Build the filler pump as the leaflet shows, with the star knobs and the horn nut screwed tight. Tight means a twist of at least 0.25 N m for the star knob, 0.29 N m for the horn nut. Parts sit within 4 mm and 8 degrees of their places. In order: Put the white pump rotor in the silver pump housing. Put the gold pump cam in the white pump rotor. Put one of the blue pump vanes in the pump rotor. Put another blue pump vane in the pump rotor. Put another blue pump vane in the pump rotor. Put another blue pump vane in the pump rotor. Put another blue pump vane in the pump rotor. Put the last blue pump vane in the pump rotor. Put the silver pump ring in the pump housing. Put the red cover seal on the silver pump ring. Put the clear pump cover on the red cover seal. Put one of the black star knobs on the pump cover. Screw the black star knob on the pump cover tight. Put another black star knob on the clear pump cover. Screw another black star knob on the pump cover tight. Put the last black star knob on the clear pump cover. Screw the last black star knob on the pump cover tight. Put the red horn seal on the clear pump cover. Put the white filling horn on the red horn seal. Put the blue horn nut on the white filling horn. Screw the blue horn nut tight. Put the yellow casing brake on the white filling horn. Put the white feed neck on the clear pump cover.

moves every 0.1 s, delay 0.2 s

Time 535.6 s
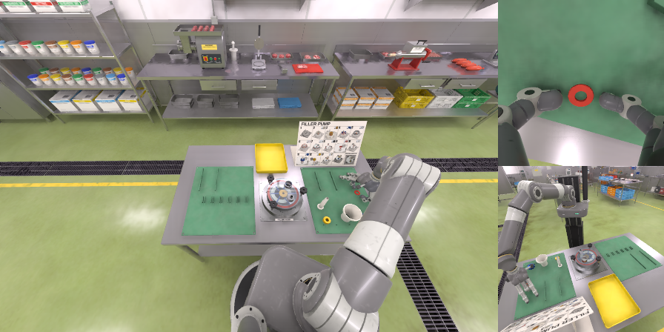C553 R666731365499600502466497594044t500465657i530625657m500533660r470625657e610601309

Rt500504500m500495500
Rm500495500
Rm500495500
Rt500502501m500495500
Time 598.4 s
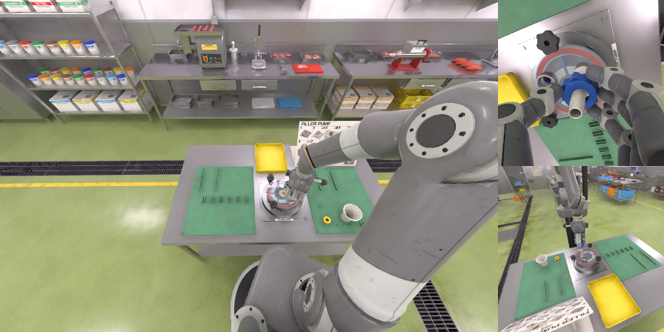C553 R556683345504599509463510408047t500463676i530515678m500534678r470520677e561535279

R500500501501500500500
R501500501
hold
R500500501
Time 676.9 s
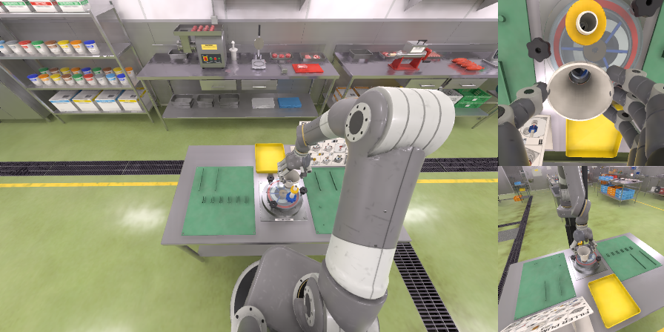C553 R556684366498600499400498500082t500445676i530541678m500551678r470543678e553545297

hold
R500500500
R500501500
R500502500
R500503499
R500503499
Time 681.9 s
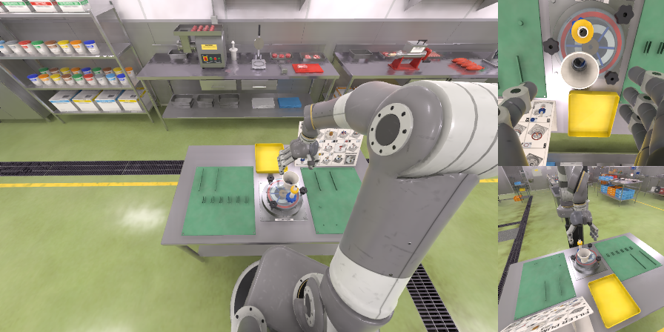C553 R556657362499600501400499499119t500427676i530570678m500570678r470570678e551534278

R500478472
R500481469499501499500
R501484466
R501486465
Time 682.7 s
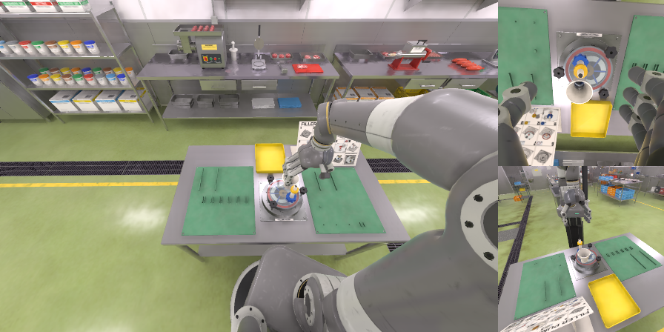C553 R556641336500600501400500500119t500427676i530570678m500570678r470570678e547526248

R500497491
hold
hold
hold
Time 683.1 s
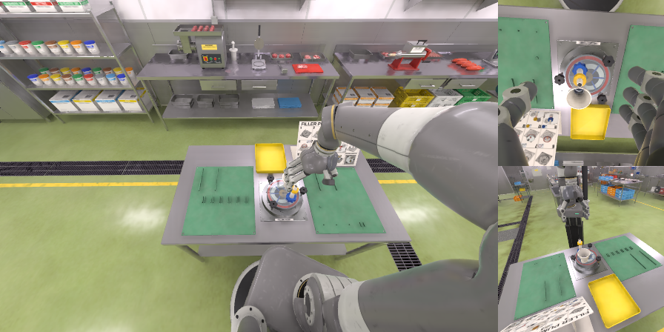C553 R556639331500600500400500500119t500427676i530570678m500570678r470570678e547525243

hold
hold
hold
hold
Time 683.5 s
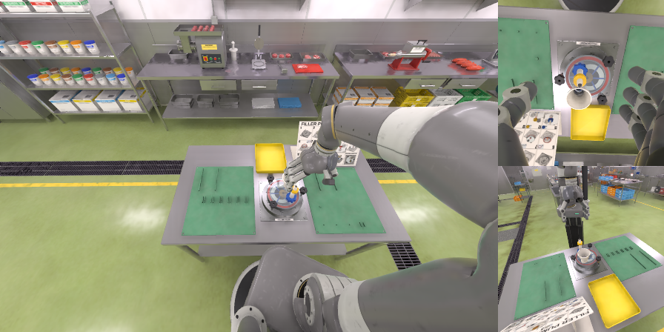C553 R556639331500600500400500500119t500427676i530570678m500570678r470570678e547525243

hold
hold
hold
hold
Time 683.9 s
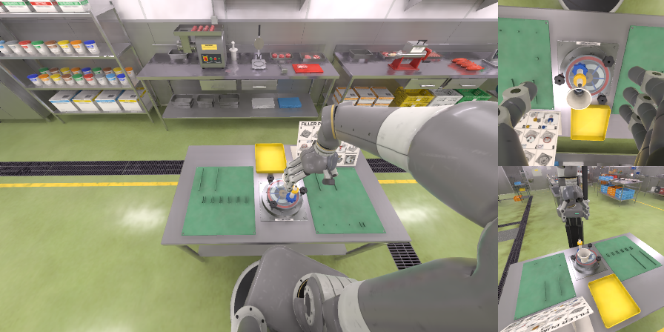C553 R556639331500600500400500500119t500427676i530570678m500570678r470570678e547525243

hold
hold
hold
hold
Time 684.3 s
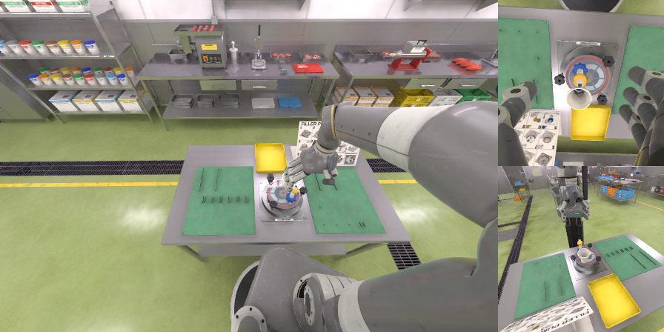C553 R556639331500600500400500500119t500427676i530570678m500570678r470570678e547525243

done
